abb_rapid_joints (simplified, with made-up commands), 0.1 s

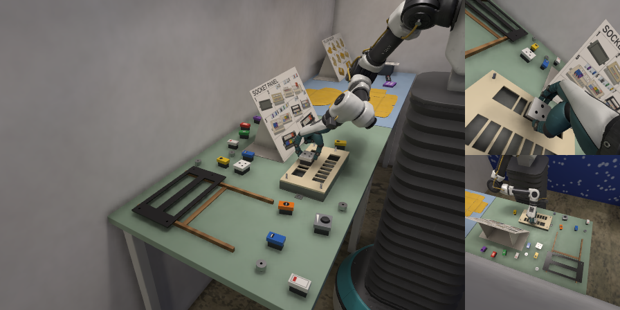R joints -40 30 126 -14 -94 108, 174 -425 70, 1 -2 -100, 1 -100 2, 39, tips 15 19 124, 23 73 125, 6 73 125, -10 43 56, -22 42 51. Torso joints 418. Base. Camera 1095 -118 599, -72 -49 -48, -55 84 -4
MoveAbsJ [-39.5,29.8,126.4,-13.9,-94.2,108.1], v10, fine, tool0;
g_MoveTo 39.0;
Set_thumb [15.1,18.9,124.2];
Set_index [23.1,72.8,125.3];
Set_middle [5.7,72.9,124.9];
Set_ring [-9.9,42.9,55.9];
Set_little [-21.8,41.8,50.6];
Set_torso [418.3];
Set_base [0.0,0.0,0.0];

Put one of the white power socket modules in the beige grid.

MoveAbsJ [-39.8,30.2,126.5,-13.4,-93.6,108.8], v20, fine, tool0;
g_MoveTo 24.5;
Set_thumb [17.3,49.0,115.2];
Set_index [21.7,56.4,121.4];
Set_middle [5.4,57.7,120.0];
Set_ring [-10.0,43.2,55.8];
Set_little [-21.5,41.9,50.5];
